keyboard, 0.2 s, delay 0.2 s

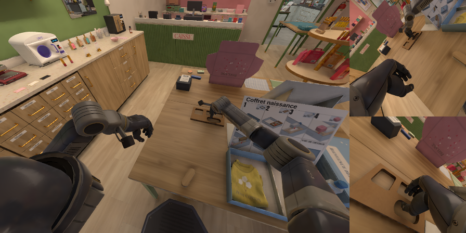R 252 590 551, 1 100 3, 28 -3 96, 27, tips 15 26 124, 21 68 125, 4 68 126, -13 69 122, -28 71 109. L -126 426 269, 0 100 0, -65 0 -76, 15, tips 15 -32 125, 21 -62 125, 4 -62 126, -13 -62 122, -28 -64 109. Base. Head 14 48. Camera 619, 0 74 67, 100 0 0

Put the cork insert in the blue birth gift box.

R> f4 s1 L> x1
